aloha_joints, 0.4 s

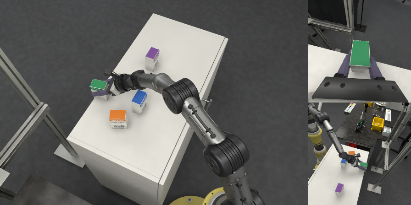R joints 32 41 36 59 92 33 60, 641 -242 845, 79 15 -59, 18 -98 0, 39. Camera 173 192 1755, 21 -46 -86, -90 -43 0
[0.551, 0.710, 0.627, 1.032, 1.598, 0.574, 1.048, 0.49]

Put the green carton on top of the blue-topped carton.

[0.555, 0.671, 0.627, 1.063, 1.587, 0.575, 1.056, 0.46]
